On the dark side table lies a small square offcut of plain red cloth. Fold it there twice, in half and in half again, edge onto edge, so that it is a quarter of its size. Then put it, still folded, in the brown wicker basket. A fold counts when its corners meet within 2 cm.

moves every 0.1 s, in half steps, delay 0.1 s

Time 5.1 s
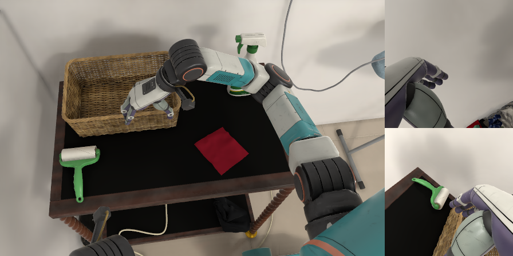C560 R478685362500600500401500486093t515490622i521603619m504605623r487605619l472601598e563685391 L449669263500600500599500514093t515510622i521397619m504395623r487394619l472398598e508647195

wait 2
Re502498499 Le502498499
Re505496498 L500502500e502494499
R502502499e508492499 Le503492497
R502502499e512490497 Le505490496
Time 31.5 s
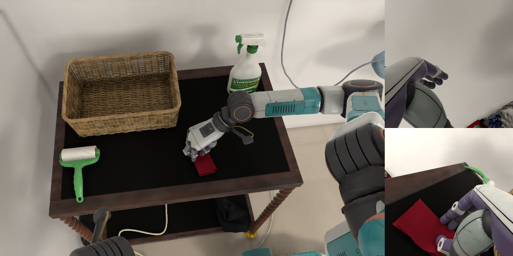C560 R513733358488599494410487459018t515531622i524564623m506564623r492531579l482532570e620676374 L449669262500600500599500514093t515510622i521397619m504395623r487394619l472398598e513632193

R499508498
R502500499
R503480501t500498501
R500462500500504500500 L500498500
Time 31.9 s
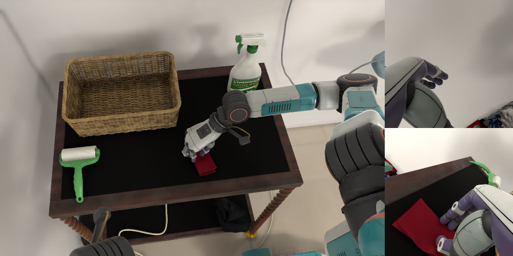C560 R513733358494600497409493459019t515530622i524564623m506564623r492531579l482532570e616674377 L449669263500600500599500514093t515510622i521397619m504395623r487394619l472398598e513632193

R499462498499518498500t501500500
R500474500498534496500t500501500
R500484500496548495500
R500490500497558493500
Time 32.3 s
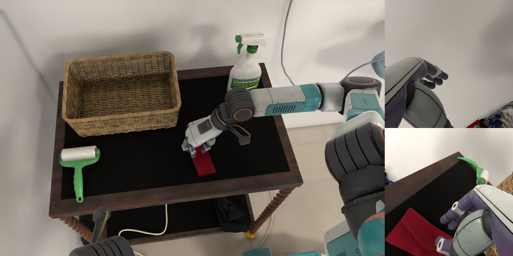C560 R512726358495600497404494472020t515530622i524564623m506564623r492531579l482532570e618675375 L449669263500600500599500514093t515510622i521397619m504395623r487394619l472398598e513632193

R500492500496562491500
R497492499497562493500
R497494499497562493500
R500494500496564491500
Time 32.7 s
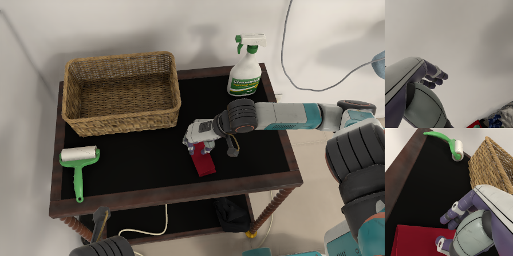C560 R512724358499600495403501523019t515530622i524564623m506564623r492531579l482532570e618687365 L449669263500600500599500514093t515510622i521397619m504395623r487394619l472398598e513632193

R500494500496562491500
R500492500499562492500
R500492500498562490500
R500494500496562491500
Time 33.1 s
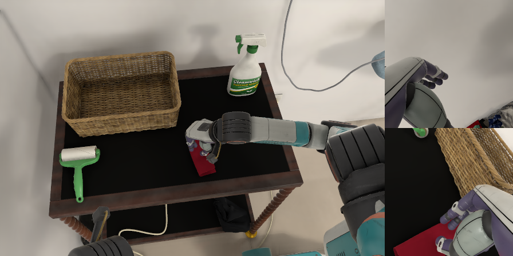C560 R512723358502600492425507566019t515530622i524564623m506564623r492531579l482532570e610699356 L449669263500600500599500514093t515510622i521397619m504395623r487394619l472398598e512632193

R500494500496560491500 L503498501
R500494500498554490500
R498496501499544492500
R500498500498530496500
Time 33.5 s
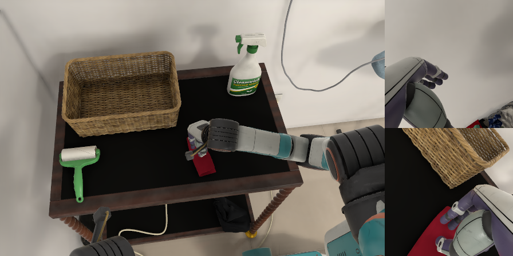C560 R512722358504599488461513591019t515530622i524564623m506564623r492531579l482532570e596707349 L449669263500600500599500514093t515510622i521397619m504395623r487394619l472398598e513632193

R500498500499514498500
hold
R502500499
R502500499
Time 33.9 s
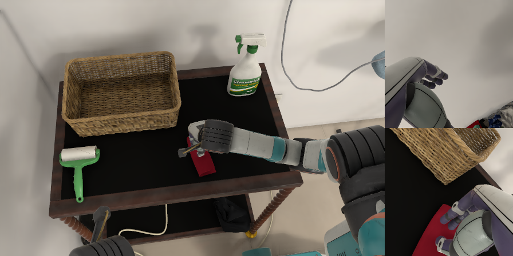C560 R512721358504599487470514595019t515530622i524564623m506564623r492531579l482532570e591709347 L449669263500600500599500514093t515510622i521397619m504395623r487394619l472398598e513632193

hold
Rt500501500
R497502499504500500500t500497500i500503500m500503500
R495506498508502503500t500494500i500508500m500507500
R493508499511504504500t500490500i500512500m500510500
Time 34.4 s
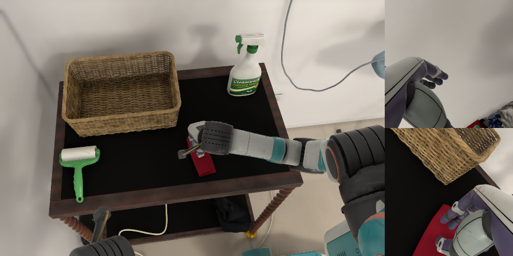C560 R512722358503599489470512595022t515529622i524566623m506566623r492531579l482532570e591709347 L449669263500600500599500514093t515510622i521397619m504395623r487394619l472398598e513632193

R493510499512504503500t500489500i500512500m500511500
R492510497512502503500t500489499i500509499m500511499
R494508496511502504500t500489500i500509500m500511500
R497504497508502503500t500489500i500510500m500510500
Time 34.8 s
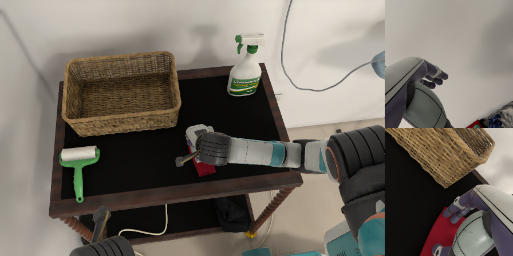C560 R510724358501600498472502596048t515516622i524580623m506580623r492531579l482532570e592709347 L449669263500600500599500514093t515510622i521397619m504395623r487394619l472398598e513632193

Rt500488500i500510499m500510500
R500500500t500488500i500510498m500511500
Rt500490500i500509498m500510500
hold
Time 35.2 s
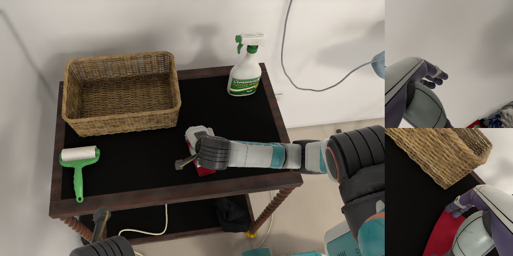C560 R510725358500600500473500596076t515502622i524593622m506593623r492531579l482532570e592709346 L449669263500600500599500514093t515510622i521397619m504395623r487394619l472398598e513632193

hold
R500502500501500497500
R498512501501502488500
R496522502504502479500e469506494
